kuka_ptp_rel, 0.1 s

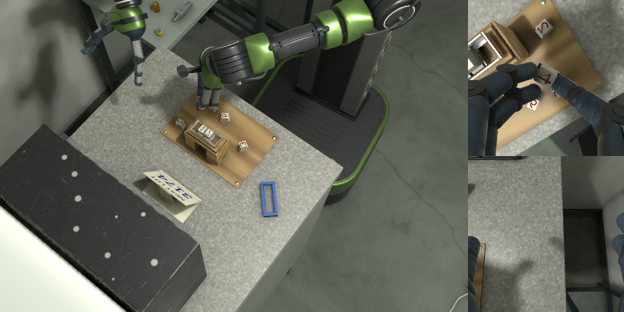R joints 34 -2 100 50 -89 47, 532 -374 170, 63 -8 -78, -5 -100 6, 126, tips 0 -75 146, 12 74 147, -12 74 147. L joints -38 18 71 38 -81 71, 474 -168 105, 25 -16 -95, -73 -68 -8, 11, tips 0 15 145, 12 -16 146, -12 -11 146. Torso joints 843. Camera 1011 249 1324, -34 -21 -92, -52 86 0

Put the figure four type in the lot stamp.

L: PTP_REL {A1 2.43, A2 0.73, A3 0.25, A4 0.38, A5 -4.42, A6 -4.73}
L: GRIP(9.1)
